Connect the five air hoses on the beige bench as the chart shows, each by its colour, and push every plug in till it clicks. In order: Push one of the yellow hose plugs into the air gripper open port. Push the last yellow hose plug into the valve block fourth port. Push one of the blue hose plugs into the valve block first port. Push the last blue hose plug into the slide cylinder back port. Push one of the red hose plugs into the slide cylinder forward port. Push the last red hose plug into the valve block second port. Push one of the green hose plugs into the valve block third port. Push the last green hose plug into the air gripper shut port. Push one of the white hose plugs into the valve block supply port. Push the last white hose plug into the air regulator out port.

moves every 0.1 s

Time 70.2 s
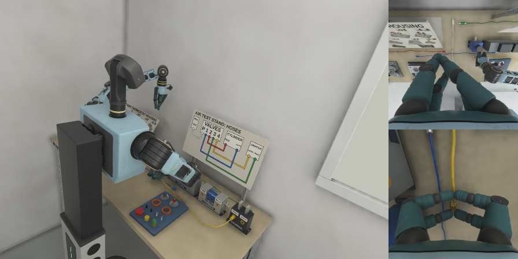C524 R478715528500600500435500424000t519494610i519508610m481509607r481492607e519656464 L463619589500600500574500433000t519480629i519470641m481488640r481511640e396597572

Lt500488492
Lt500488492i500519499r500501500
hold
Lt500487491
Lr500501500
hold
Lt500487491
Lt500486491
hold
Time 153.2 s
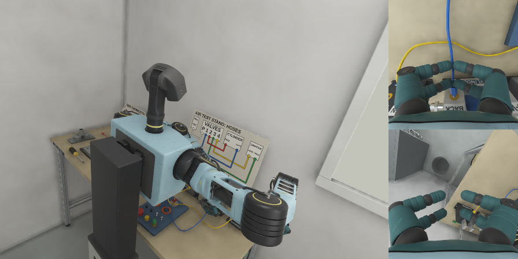C524 R598665403500600500402500521022t519481609i519519609m481519609r481481609e554592343 L554709466504600504429500570000t519507610i519491610m481493610r481508610e497626510

L501500503
L501500503
Li500505497m500504497
Lm500505497r500495497
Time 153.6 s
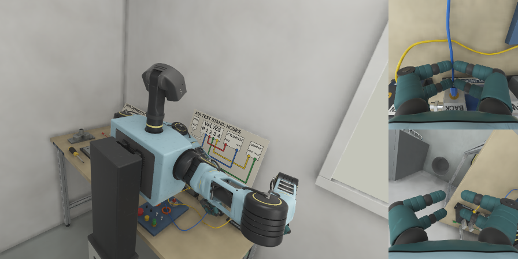C524 R598665403500600500402500521022t519481609i519519609m481519609r481481609e554592343 L555709466504600504429500570000t519507610i519491610m481493610r481508610e497626510

Lt500496497
Li500506496m500505496r500495496
hold
Lt500495497i500507496m500506496r500494496
L500499502t500494496i500509494m500508494r500491494
Lt500494495m500509493
L501500503
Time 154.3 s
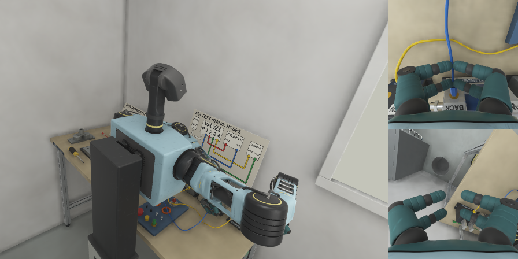C524 R598665403500600500402500521022t519481609i519519609m481519609r481481609e554592343 L555709467504600504429500570000t519507610i519491609m481493609r481507609e497626510

L501500504
L502500504i500509494m500508494r500492494
L502500505
L502500505
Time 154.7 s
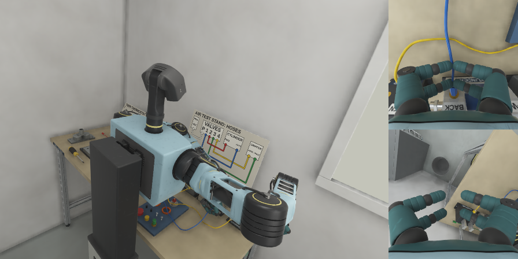C524 R598665403500600500402500521022t519481609i519519609m481519609r481481609e555592343 L555709467504600504429500570000t519507610i519492609m481494609r481507609e497626510

L503500505
L503500506
L503500506
L504500507
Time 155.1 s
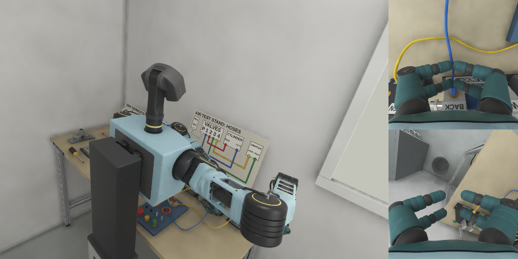C524 R597665403500600500402500521022t519481609i519519609m481519609r481481609e555592343 L555709467504600504429500570000t519507610i519492609m481494609r481507609e497626510

L504501507
L504501508
L504500506
L503500506
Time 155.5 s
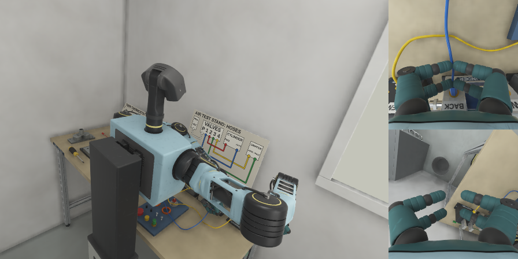C524 R597665403500600500402500521022t519481609i519519609m481519609r481481609e555592343 L556709468504600504429500570000t519507610i519492609m481494609r481507609e497627510

hold
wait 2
L502500504
L501500503
L500500502
